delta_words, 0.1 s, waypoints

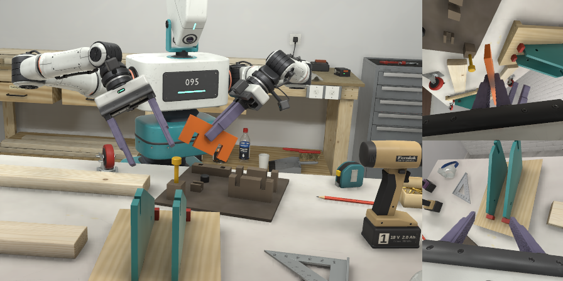R -124 353 1114, 46 76 -45, -88 45 -15, 87. L 8 351 1264, -68 67 -30, 29 -13 -95, 11. Base. Camera 553, 1 28 96, 100 -3 0

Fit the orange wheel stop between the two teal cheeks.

R right 22 up 28 away 5 tipnear 11 ccw 9 tipright 19 open 8 L left 6 up 2 near 84 tipnear 7 ccw 17 tipleft 12 close 11 B500500500
